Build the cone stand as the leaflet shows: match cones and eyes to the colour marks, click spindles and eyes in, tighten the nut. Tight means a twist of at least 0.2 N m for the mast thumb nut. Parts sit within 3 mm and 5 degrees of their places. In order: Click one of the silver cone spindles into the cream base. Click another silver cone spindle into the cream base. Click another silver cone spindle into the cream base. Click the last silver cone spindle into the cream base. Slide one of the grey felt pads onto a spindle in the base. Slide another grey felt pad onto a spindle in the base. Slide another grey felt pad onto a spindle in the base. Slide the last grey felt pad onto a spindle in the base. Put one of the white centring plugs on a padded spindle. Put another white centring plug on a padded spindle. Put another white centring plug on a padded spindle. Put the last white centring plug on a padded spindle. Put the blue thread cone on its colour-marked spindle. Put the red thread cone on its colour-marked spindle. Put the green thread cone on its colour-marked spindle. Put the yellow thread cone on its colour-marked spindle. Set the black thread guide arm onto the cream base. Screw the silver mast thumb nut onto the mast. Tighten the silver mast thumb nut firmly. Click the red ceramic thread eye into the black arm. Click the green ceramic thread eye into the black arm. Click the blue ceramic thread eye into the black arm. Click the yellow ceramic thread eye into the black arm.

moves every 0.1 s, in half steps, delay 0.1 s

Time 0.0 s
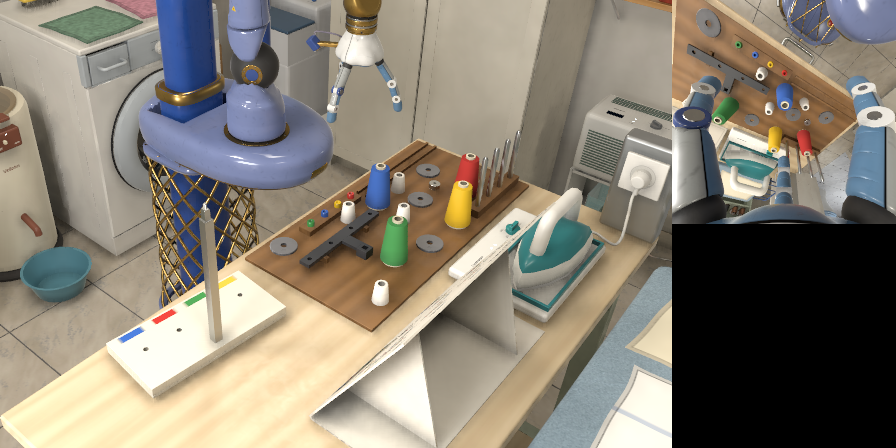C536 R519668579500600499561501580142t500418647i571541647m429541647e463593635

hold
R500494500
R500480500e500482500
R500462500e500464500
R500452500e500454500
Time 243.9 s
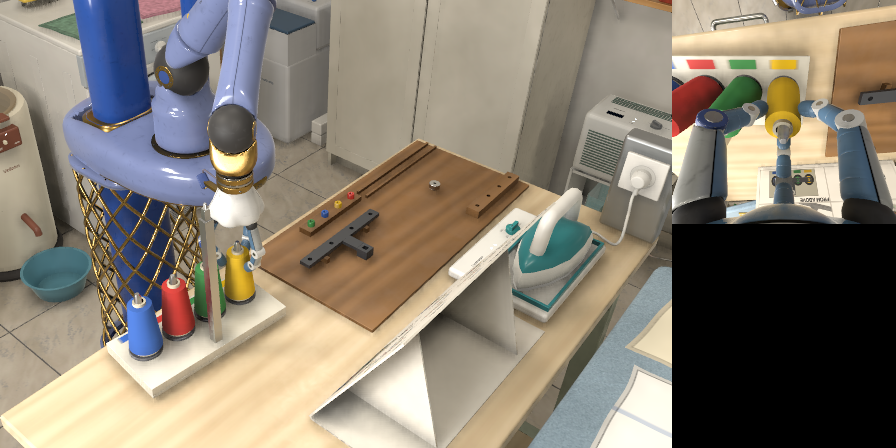C536 R469702498499600499597501526039t500471646i524513646m477513647e472596565

Rt500494500i506504500m492504500
Ri506504500m493504500
Rt500497500
hold
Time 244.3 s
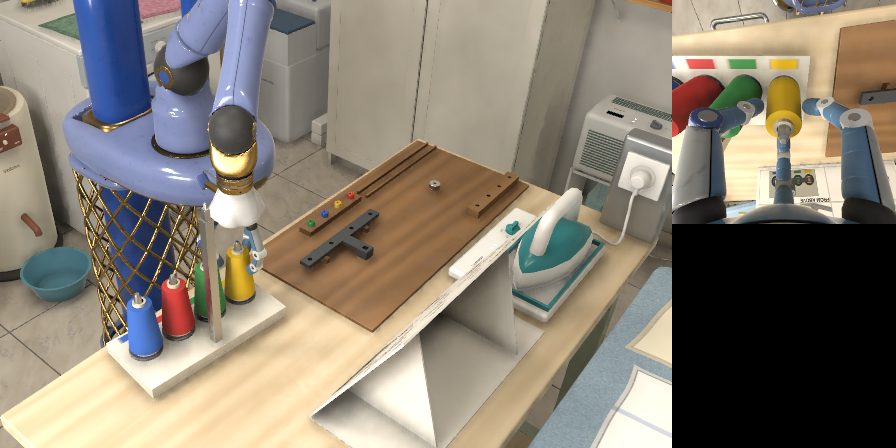C536 R469703498499600499597501526052t500465646i529517646m471516647e472596565

hold
Rt500500501
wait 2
R502464501
R507432505t500502500i498499500m502499500e486478529
R525420518t500504499i496498499m505498499e489474545
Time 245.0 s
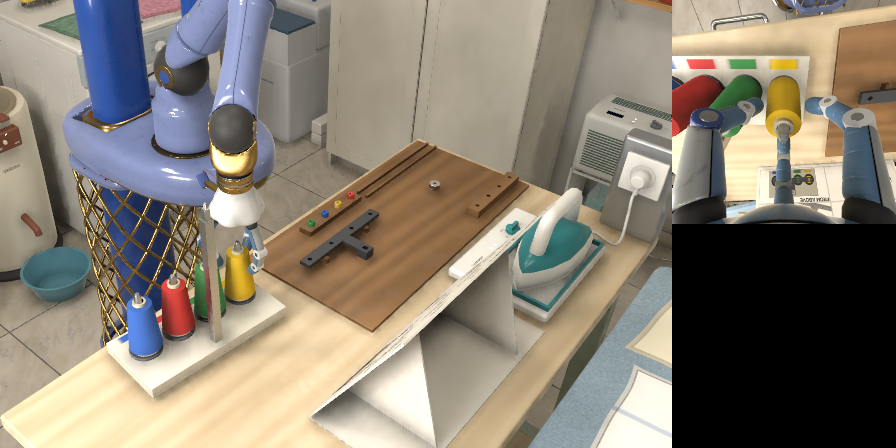C536 R469700498499600499597501526054t500465647i531518646m469517647e471595566

R551434535502498501500t500502500i499499500m502499500
R573470550502496501500i499500500
R584508559502494501500t500499500i500500501m499501500
R589532559500494500500
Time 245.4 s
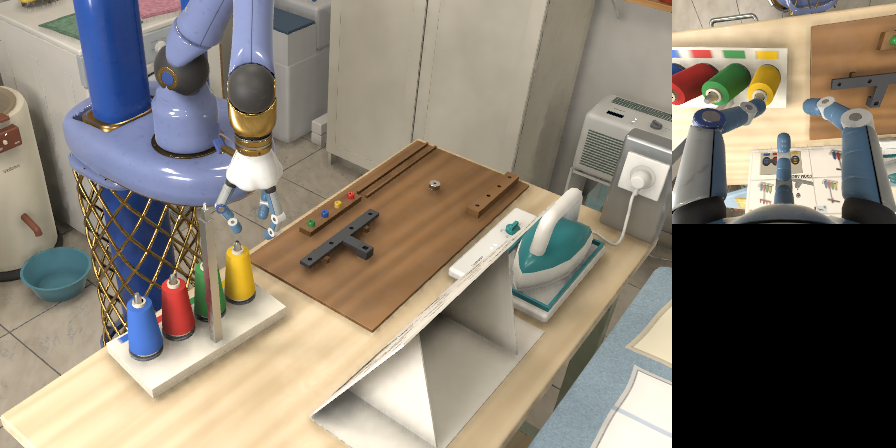C536 R478688504499600499596501527049t500468647i529517646m472516646e470590576

R589538557500494500500e536512529
R591540558501494498500e541518527
R594540556501494498500
R591542558501494498500
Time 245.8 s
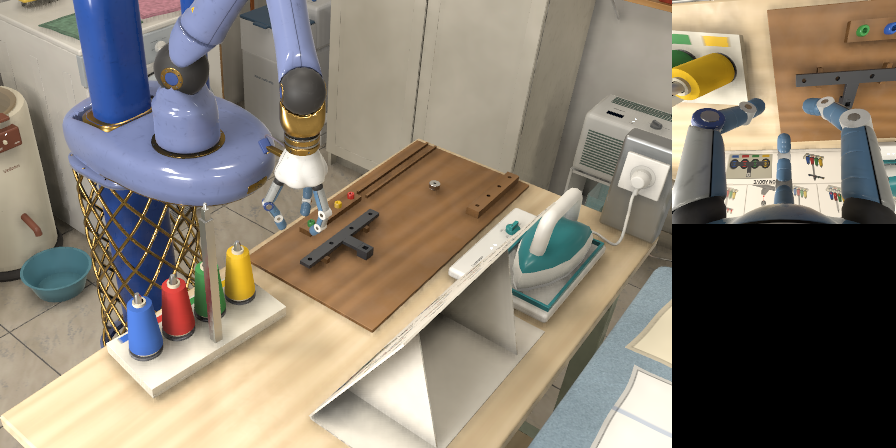C536 R497695516499600499595502531050t500467646i528517647m471517646e476592583

R587540556500494500500
R584536555500494500500
R584538553501494498500e541530523
R568548540
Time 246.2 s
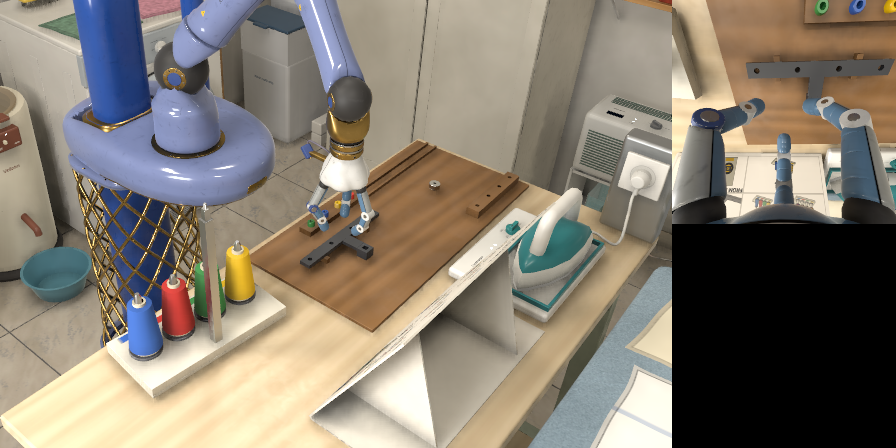C536 R516703528498600499594502535050t500467646i528517647m471517646e484597587

R546552525501498498500
R522536511
hold
R500500500
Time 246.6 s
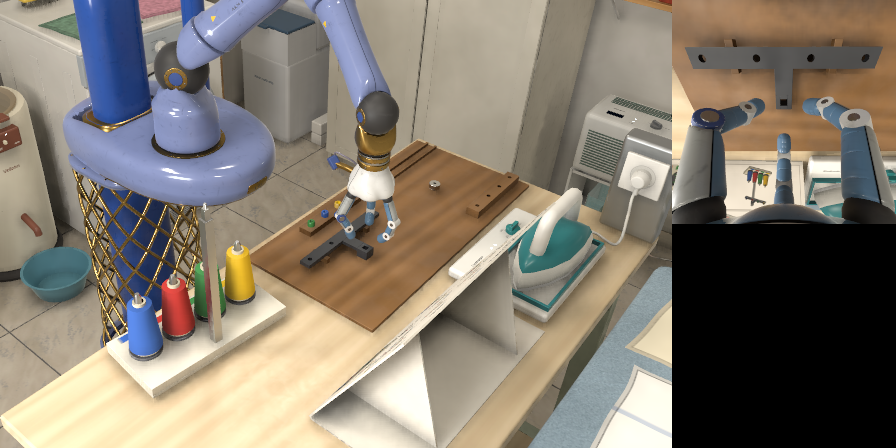C536 R527713534498600499593502537050t500467646i528517647m471517646e492604589

hold
R500500500
R495510502
R492524503
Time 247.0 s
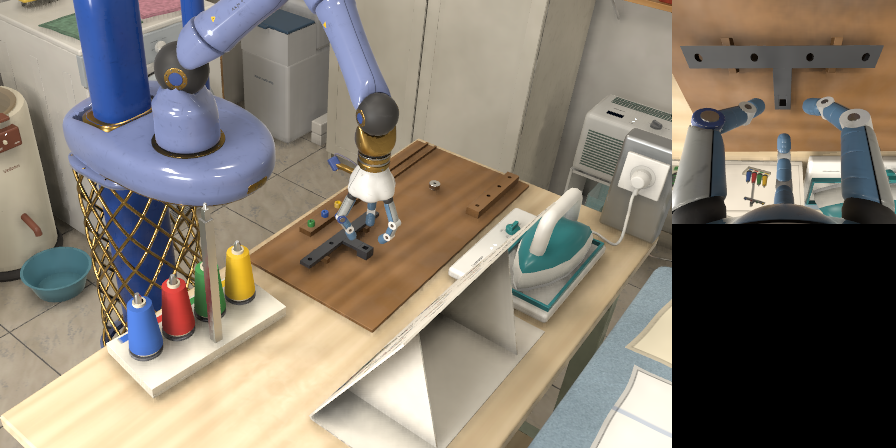C536 R527713534499600499593501537050t500467646i528517647m471517646e492604589

R492540503
R495546502
R497540501
R500526500
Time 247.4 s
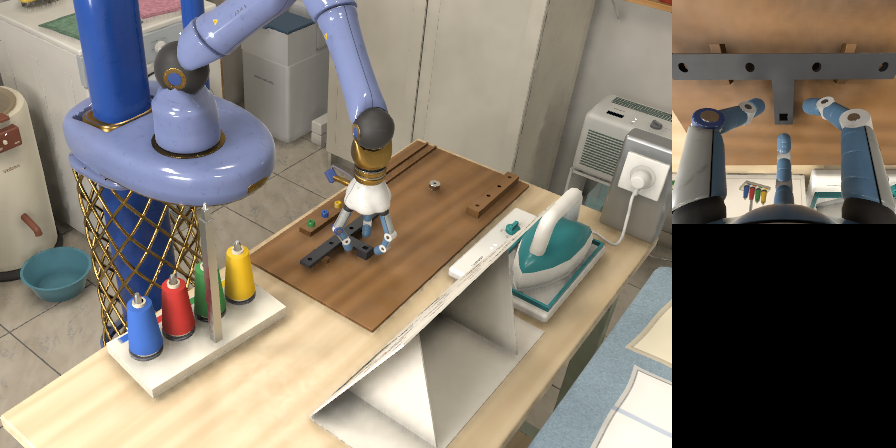C536 R525721535499600499593501537050t500467646i528517647m471517646e493606587

R500514500
R500504500
hold
Rt500503500i497498500m502499500
Rt500505500i495497500m504498500
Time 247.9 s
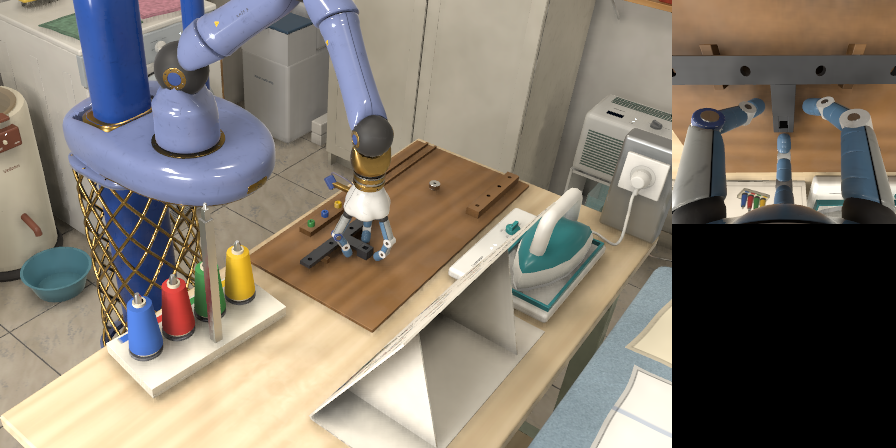C536 R525724535499600499593501537050t500467646i528517647m471517646e495608586

hold
Rt500505500i495497500m504498500
Rt500505500i495497500m504498500
Rt500505500i495497500m504498500
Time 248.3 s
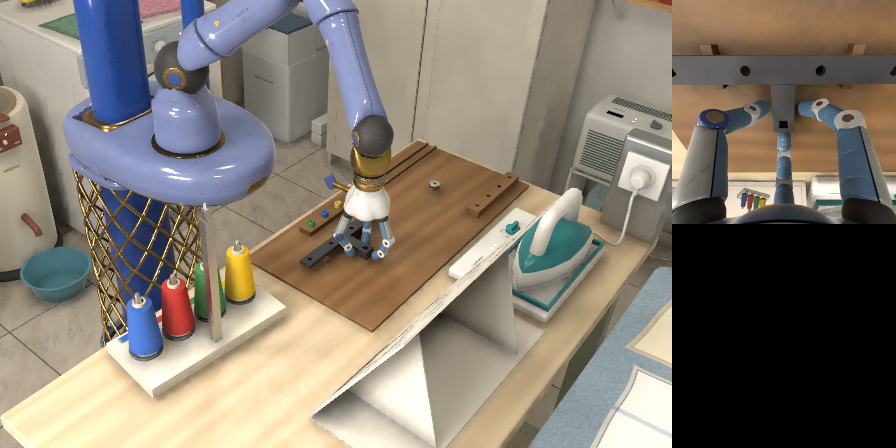C536 R525724535499600499593501537039t500473646i523513647m476514646e495608586

Rt500505500i495497500m504498500
Rt500505500i495497500m504497500
Rt500505500i495497500m504497500
Rt500499500i499499499m504497500
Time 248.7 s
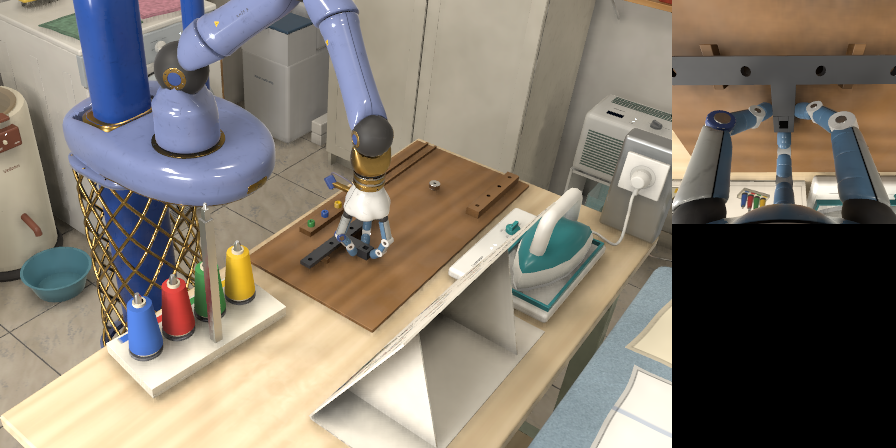C536 R525724535499600499593501537029t500478647i518511647m480512646e495608586

Rt500503498i495497497m503498498
Rt500509496i488493494m510494495
Rt500516493i481489490m516491491
Rt500516493i481488489m517490491
hold
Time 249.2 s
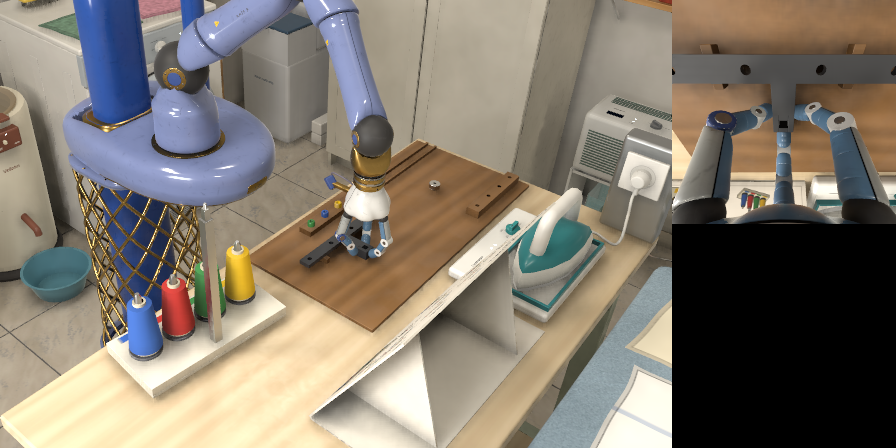C536 R525724535499600499593501537024t500479646i516510646m482510645e495608586

R500496500
R498492499m516491492
R498488499i483487490e499498508
R500484500
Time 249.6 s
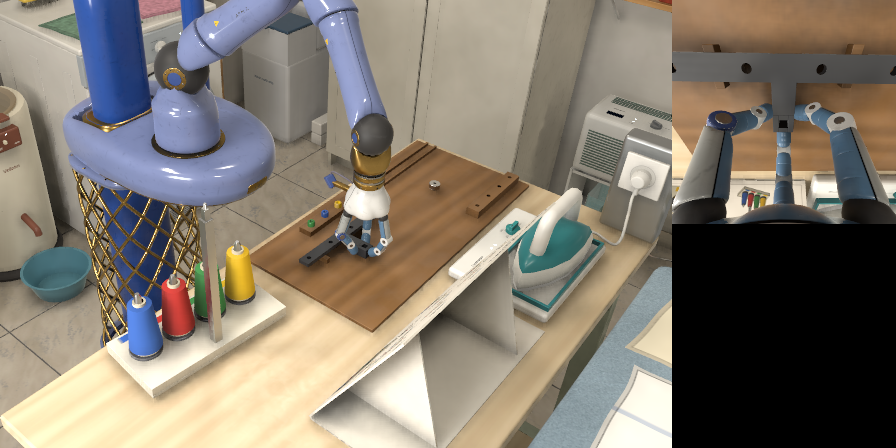C536 R525723535499600499593501537024t500480646i516510646m483510645e494607586

R500470500t500511496i488490494m510495496
R499460502
R497472501t500512495i486489492m511494495
Rt500514494i483488490m513492493
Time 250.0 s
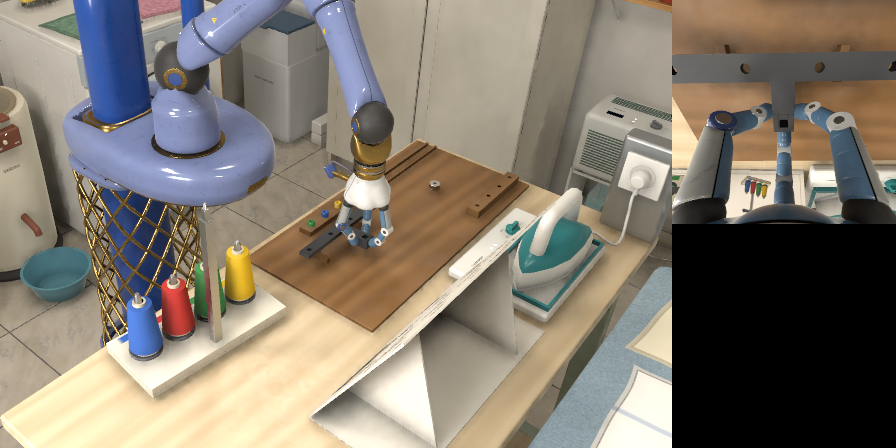C536 R525717535499600499593501537024t500479647i517510647m483510646e492605588

Rt500516493i482487489m515491492
hold
R498494499
R490470492
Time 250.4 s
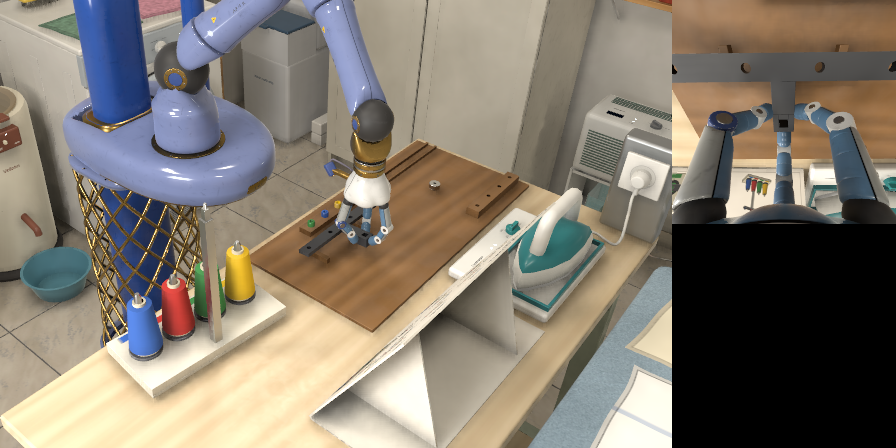C536 R525717535499600499593501537023t500480646i517510647m483510645e492604589

R478444479
R461430463497502501500
R447430449497504501500e467472491
R438432439499504502500
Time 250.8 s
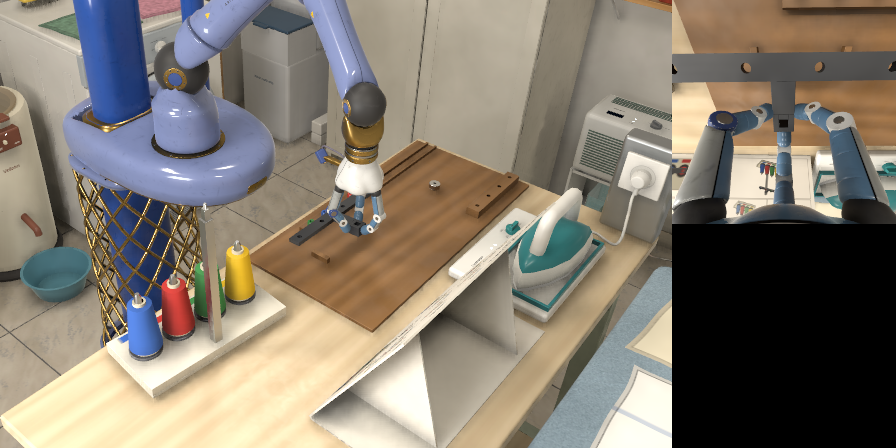C536 R519705529499600498593501536023t500480646i517510647m483510645e487599588

R435434436499504502500i482486489
R435434436497504501500
R438434439497504503500
R438432439499504504500e476488480
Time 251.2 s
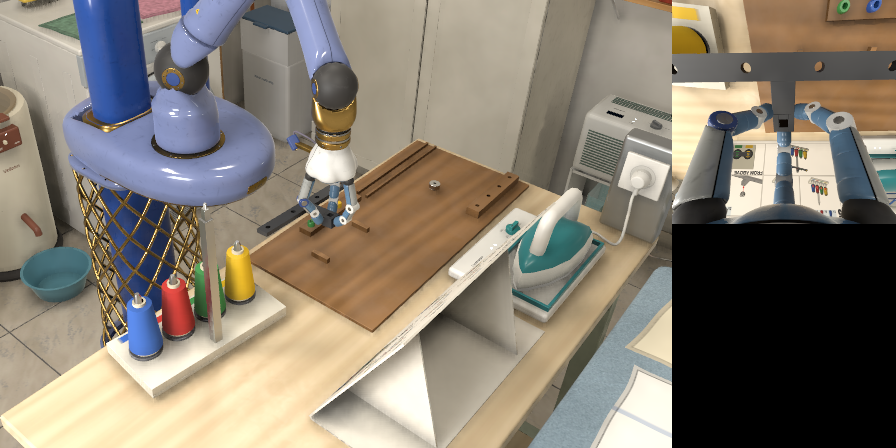C536 R506691516499600497594502534023t500480646i517510647m484510645e479594584

R438434439499504502500e480492479
R439434437497504501500
R441434438497504501500
R441432438499504502500t500515492i482485488m513492493
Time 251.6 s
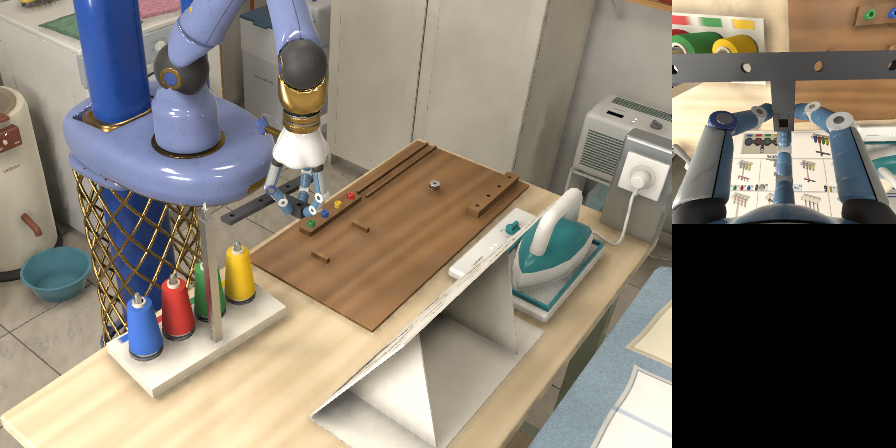C536 R493677503498600496595503531023t500480646i517510647m484510645e474591580

R440432440497504501500
R440432440497504501500
R441432438497504503500
R441434438e492514454
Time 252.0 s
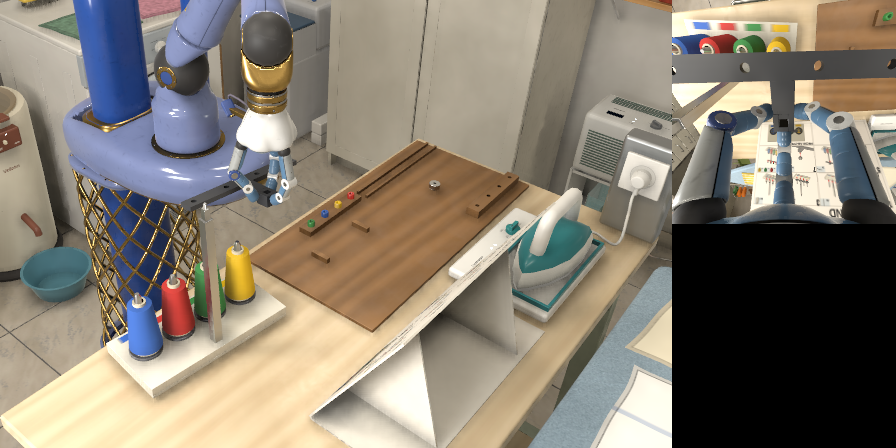C536 R480663490497600494596504528023t500479646i517509647m484510645e469591573

R440436440499504502500
R438436439497504501500
R438442439497504501500
R450468448
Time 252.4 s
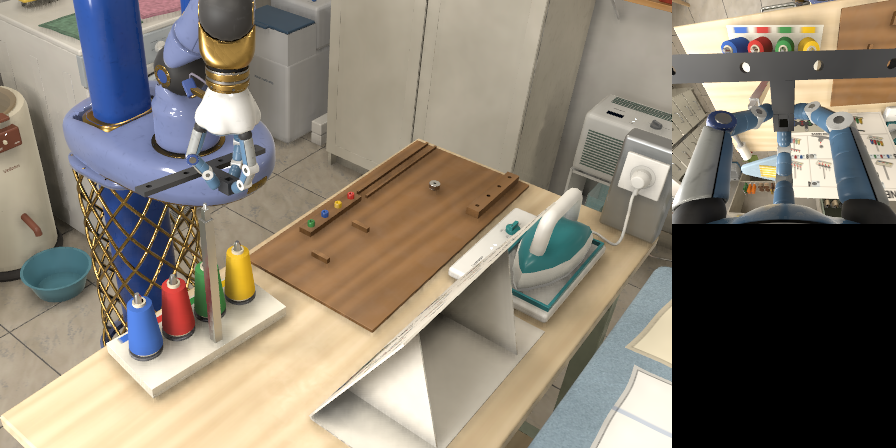C536 R467649478495600493597506525023t500479646i517509647m484510645e466594562

R462494459498502499500
R483512478
R494514493
Rt501516493m512492494
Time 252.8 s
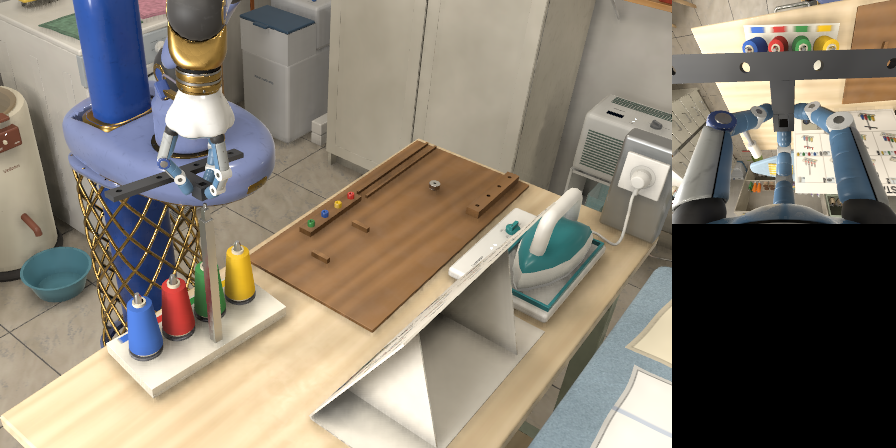C536 R461648471496600493597506524023t500479646i517509647m484510645e462598553

hold
hold
R500506500501502503500
R502510501505504504500
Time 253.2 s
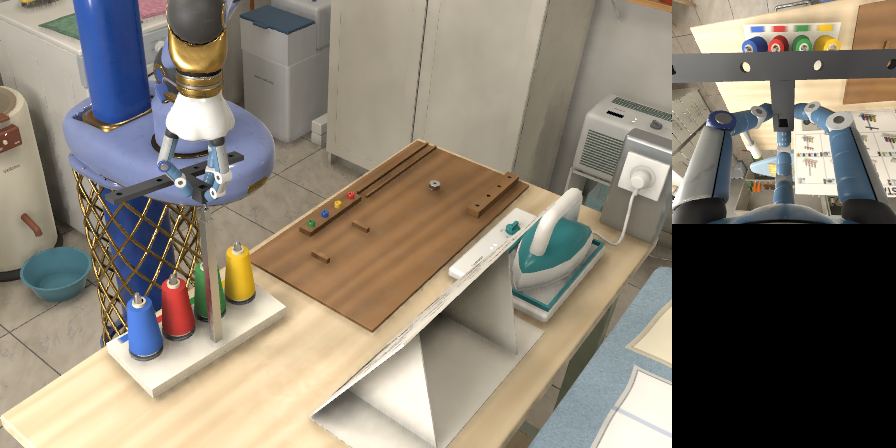C536 R461649471496600493597506524023t500479646i517509647m484509645e463598554

R501512503i482485488m511493495
R501512503
R500510506
R500510506
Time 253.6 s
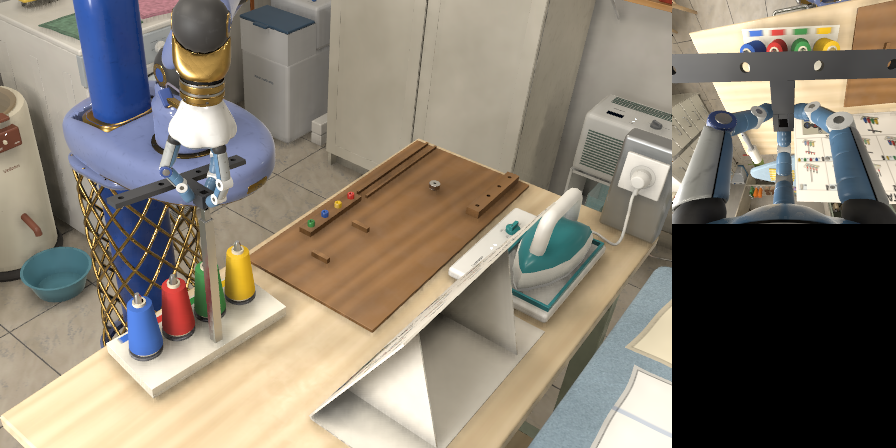C536 R461651471494600495597507523023t500479646i517509647m484510645e464599553

R499508504
R500508500
hold
R501502498
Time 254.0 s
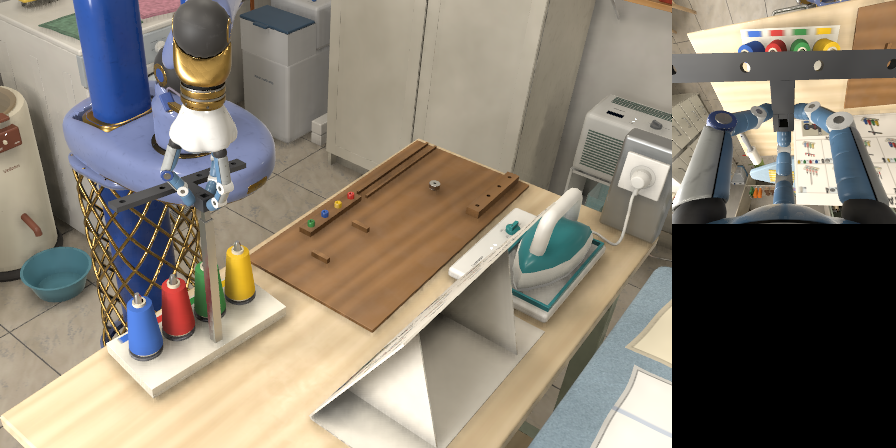C536 R461653472494600495597507523023t500479646i517509647m484510645e464598554

R501504496
R500504496
R500504496t501516492m509493495
R500504496
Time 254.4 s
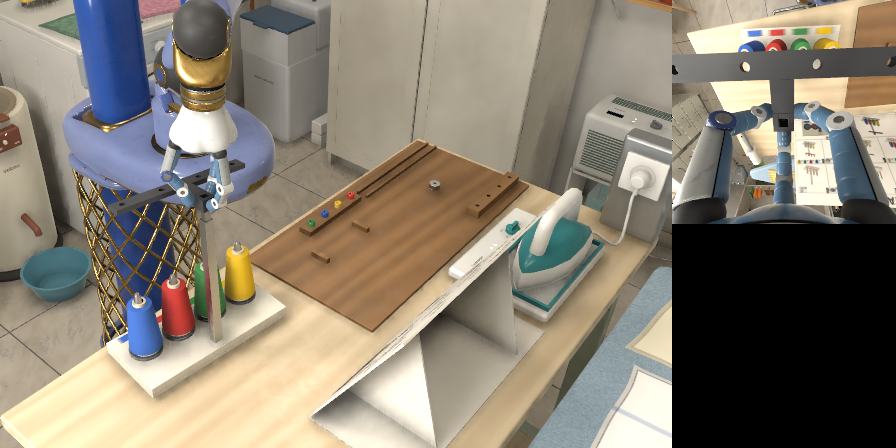C536 R461653471494600495597507523023t500479646i517509647m484509645e464599553

R500504496
R500504496
R499500497504500500500
R499502497509500499500t501517492i482484488m508494496
